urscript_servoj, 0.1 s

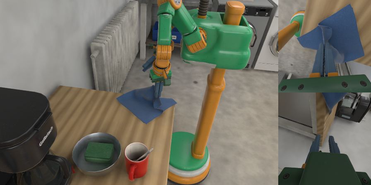R joints 63 39 -117 131 -42 -44 -2, 313 72 907, 50 83 -26, -1 30 95, 22. L joints 147 6 115 126 46 51 19, 208 336 936, 6 -17 -98, 88 47 -3, 2. Torso joints 770. Camera 145 1094 1516, 15 -78 -60, -98 -20 1
servoj([1.0949, 0.6852, -2.0463, 2.2846, -0.7309, -0.7619, -0.0345]) # right
rq_move(185) # right
servoj([2.5577, 0.1126, 2.0129, 2.2065, 0.8116, 0.8941, 0.3306]) # left
rq_move(249) # left
set_torso([0.770])

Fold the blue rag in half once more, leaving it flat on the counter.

servoj([1.0942, 0.6844, -2.0474, 2.2873, -0.7307, -0.7655, -0.0373]) # right
servoj([2.6223, 0.1590, 1.9826, 2.2860, 0.8424, 0.8415, 0.2536]) # left
rq_move(255) # left
